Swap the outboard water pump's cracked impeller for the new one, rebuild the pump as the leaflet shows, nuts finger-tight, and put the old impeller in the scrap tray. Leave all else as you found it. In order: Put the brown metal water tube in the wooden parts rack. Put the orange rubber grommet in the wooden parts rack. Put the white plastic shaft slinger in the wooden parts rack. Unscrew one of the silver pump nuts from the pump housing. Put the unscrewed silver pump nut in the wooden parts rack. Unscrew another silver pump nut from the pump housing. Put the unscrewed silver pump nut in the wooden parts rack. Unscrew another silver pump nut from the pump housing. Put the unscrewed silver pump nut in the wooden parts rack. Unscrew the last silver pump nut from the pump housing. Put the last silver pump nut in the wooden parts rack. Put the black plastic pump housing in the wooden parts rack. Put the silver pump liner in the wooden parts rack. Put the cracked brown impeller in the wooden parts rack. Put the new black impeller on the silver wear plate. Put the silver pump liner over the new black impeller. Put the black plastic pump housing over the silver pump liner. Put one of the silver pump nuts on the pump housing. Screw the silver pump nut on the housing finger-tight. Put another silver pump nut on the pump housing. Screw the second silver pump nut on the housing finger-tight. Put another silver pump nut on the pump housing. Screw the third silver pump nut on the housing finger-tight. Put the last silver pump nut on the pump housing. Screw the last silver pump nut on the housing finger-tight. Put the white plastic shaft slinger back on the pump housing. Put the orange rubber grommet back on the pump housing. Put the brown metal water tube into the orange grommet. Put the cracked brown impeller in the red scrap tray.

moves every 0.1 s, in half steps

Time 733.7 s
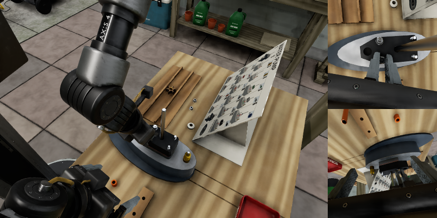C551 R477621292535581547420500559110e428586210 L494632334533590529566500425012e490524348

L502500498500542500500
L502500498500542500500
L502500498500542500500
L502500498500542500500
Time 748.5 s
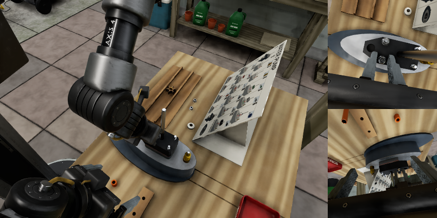C551 R477621292535581547420500559110e428586210 L493632334522590538587500451022e489526348

hold
hold
hold
hold
L500500502500502502500
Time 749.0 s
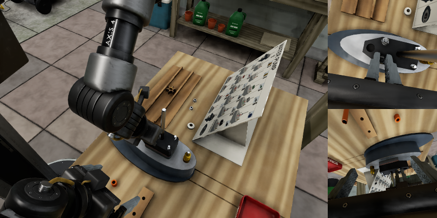C551 R477621292535581547420500559110e428586210 L494632334522590538587500451012e489526348

L500500502500516502500
L502500500500532500500
L502500500500542500500
L502500500500542500500
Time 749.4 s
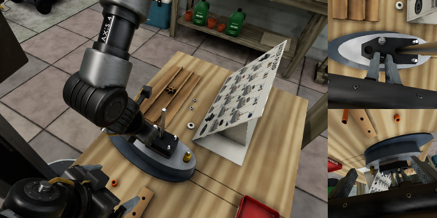C551 R477621292535581547420500559110e428586210 L494632334529590532574500433012e490525348

L502500500502542500500e498488500
L502500500502542500500
L502500500500542500500
L502500500500542500500
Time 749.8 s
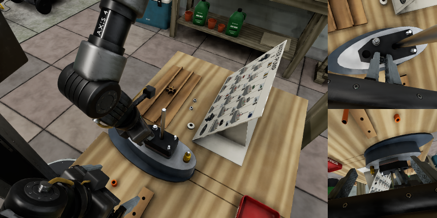C551 R477621292535581547420500559110e428586210 L494632333538590522551500414012e490523349

L502500502500542500500
L500500502500542500500e514512528
L500500500502542500500
L500500500502542500500
